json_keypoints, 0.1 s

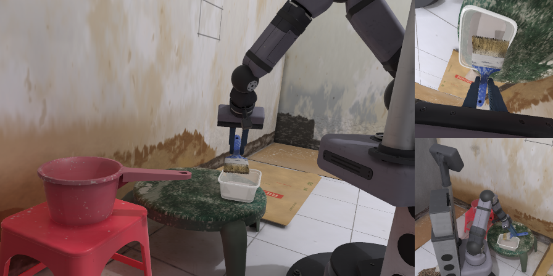R 414 251 325, 53 -22 -82, 36 93 -3, 21. Camera -481 641 563, 93 -30 -21, -29 -95 9
{"arm": {"points": [350.9, 277.6, 423.9, 406.6, 231.5, 326.0, 421.2, 269.8, 324.9]}}

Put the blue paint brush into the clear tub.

{"arm": {"points": [338.8, 271.5, 415.1, 397.9, 229.1, 319.1, 407.1, 246.9, 318.9]}}
